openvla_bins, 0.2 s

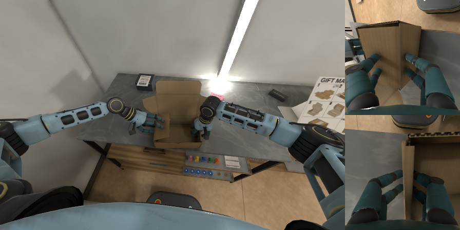R 144 100 657, -3 60 80, -100 -5 0, 3, tips 18 -4 127, 19 15 129, -19 16 129, -19 -3 128. L -94 65 624, 64 48 60, -77 38 52, 52, tips 19 14 131, 19 -54 131, -19 -56 131, -19 14 131. Base. Head 7 53. Camera 616, 0 -60 -80

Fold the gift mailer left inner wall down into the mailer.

128 128 128 128 128 128 0 128 128 128 128 128 128 128 128 128 128 128 128 129 128 128 128 113 140 119 128 128 128 128 128 128 128 131 127 128 128 128 128 128 128 128 128
